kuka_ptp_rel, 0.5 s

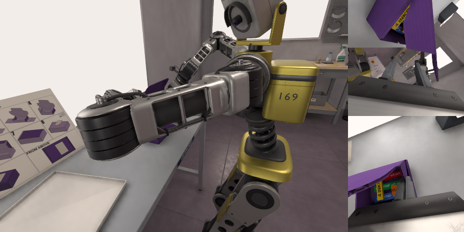R joints 117 43 -125 131 52 -65 101, 452 -153 154, 63 1 -77, -1 -100 -3, 2. L joints 81 60 -92 108 146 -47 48, 402 79 183, -8 -90 -42, 54 -39 74, 47. Torso joints 444. Base. Camera 10 643 438, 42 -82 -40, -90 -44 -3

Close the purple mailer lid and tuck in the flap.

R: PTP_REL {A1 0.10, A2 0.05, A3 -0.01, A4 0.07, A5 0.08, A6 -0.01, A7 -0.02}
R: GRIP(0.0)
L: PTP_REL {A1 -29.35, A2 -7.50, A3 32.16, A4 -15.92, A5 16.31, A6 -15.87, A7 3.59}
L: GRIP(49.6)
